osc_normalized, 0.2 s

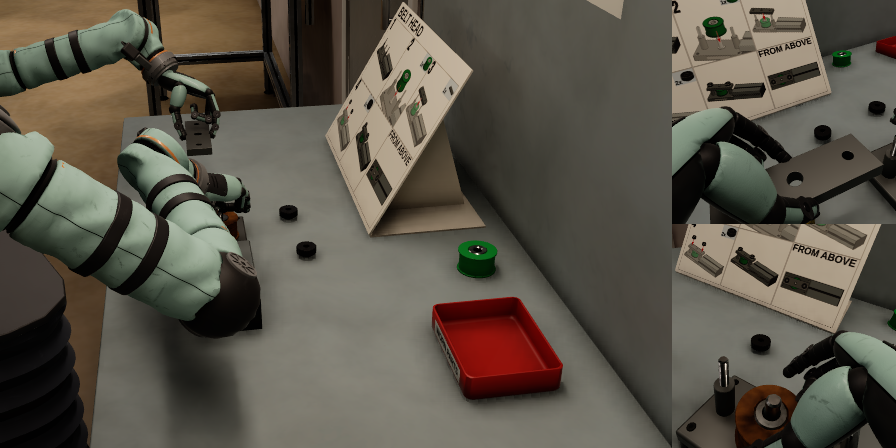R 453 41 63, 18 54 -82, 95 -32 0, 46, tips 12 -1 104, 13 80 105, 5 36 62. L 510 218 119, -24 -53 -81, -91 42 0, 21, tips 13 -16 104, 13 -63 105, 5 -37 53. Base. Camera -78 -1032 664, 50 73 -47, 82 -57 0

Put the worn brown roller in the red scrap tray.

[0.001, -0.001, -0.096, 0.000, 0.000, 0.000, -0.13, 0.000, 0.009, 0.000, -0.003, -0.012, 0.001, 0.000, 0.000, 0.000, 0.000, 0.000, 0.000, 0.000, 0.000, 0.000, 0.86, 0.000, 0.000, 0.000, 0.000, 0.000, 0.000, 0.000, 0.000, 0.000, 0.000, 0.000, 0.000]
